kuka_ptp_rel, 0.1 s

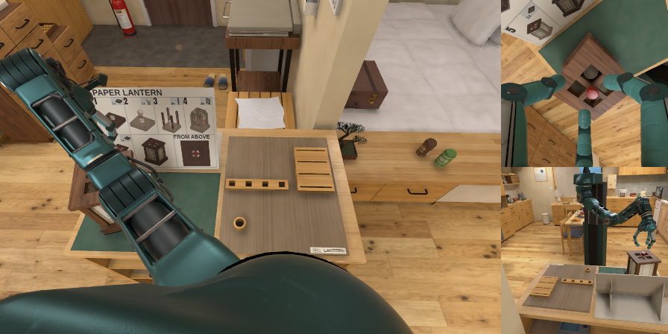R joints -69 60 70 -12 -90 -164, 323 558 308, 0 2 -100, -66 -75 -1, 56, tips 0 -36 152, 31 18 152, -31 18 152. Torso joints 685. Base. Camera 96 28 786, 52 22 -83, 39 -92 0

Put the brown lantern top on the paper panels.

PTP_REL {A1 0.68, A2 1.66, A3 -2.08, A4 -0.13, A5 0.24, A6 0.39}
GRIP(55.7)
